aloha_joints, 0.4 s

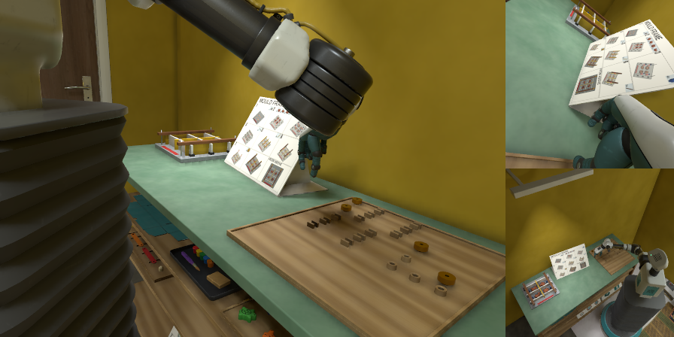R joints 0 58 95 74 -58 -26, 439 -466 900, 0 1 -100, 90 44 0, 30, tips 15 16 124, 15 79 126, 6 44 75, -10 40 66, -22 39 60. Torso joints 395. Base. Camera -410 -446 1126, 95 14 -27, 16 -99 5
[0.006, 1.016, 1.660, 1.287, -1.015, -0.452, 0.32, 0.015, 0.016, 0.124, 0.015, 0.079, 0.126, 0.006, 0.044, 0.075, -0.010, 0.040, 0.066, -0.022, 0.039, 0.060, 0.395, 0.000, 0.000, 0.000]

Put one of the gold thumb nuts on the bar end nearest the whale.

[0.280, 0.930, 1.199, 1.332, -1.128, -0.808, 0.23, 0.015, 0.019, 0.124, 0.015, 0.072, 0.126, 0.006, 0.043, 0.074, -0.010, 0.041, 0.066, -0.021, 0.039, 0.060, 0.395, 0.000, 0.000, 0.000]
